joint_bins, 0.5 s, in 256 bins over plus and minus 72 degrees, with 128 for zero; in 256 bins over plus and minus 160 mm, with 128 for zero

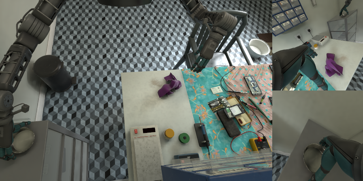R joints 63 37 -37 45 42 -61 12, 748 -494 155, 2 0 -100, 97 -26 1, 96, tips 14 -25 115, 21 118 117, 4 118 118, -13 119 114. L joints -7 41 26 127 71 -87 -6, 421 352 195, 0 -20 -98, -91 41 -8, 96, tips 15 12 123, 21 -106 124, 4 -106 125, -13 -107 122. Torso joints 297. Base. Camera 861 -62 859, -40 10 -91, 10 99 7

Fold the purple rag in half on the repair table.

132 130 129 134 128 120 129 255 128 128 128 128 128 128 128 128 128 128 128 128 128 128 128 128 128 128 128 255 128 128 128 128 128 128 128 128 128 128 128 128 128 128 128 128
